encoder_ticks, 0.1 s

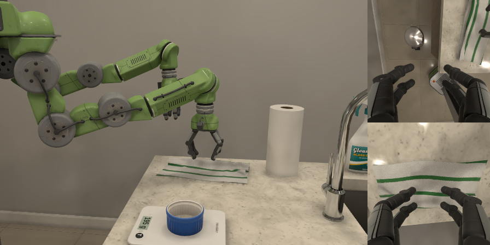R joints 20 12 80 18 125 142 -24, 555 -374 65, 1 -1 -100, -62 78 -1, 50, tips 19 -33 146, 18 33 147, -18 33 147, -18 -33 146. L joints -31 52 45 15 130 140 -157, 597 -129 156, 2 -10 -100, -71 -70 5, 59, tips 18 38 146, 18 -37 146, -18 -38 146, -18 38 146. Torso joints 696. Camera -165 -1172 456, 60 76 -25, 79 -62 0
2279,2186,2964,2251,3468,3658,1777,50,19,-33,146,18,33,147,-18,33,147,-18,-33,146,1700,2644,2563,2223,3532,3641,259,59,18,38,146,18,-37,146,-18,-38,146,-18,38,146,696

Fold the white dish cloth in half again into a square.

2274,2150,2935,2297,3495,3622,1809,50,19,-33,146,18,33,147,-18,33,146,-18,-33,146,1700,2644,2563,2223,3532,3641,259,59,18,38,146,18,-38,146,-18,-38,146,-18,38,146,696
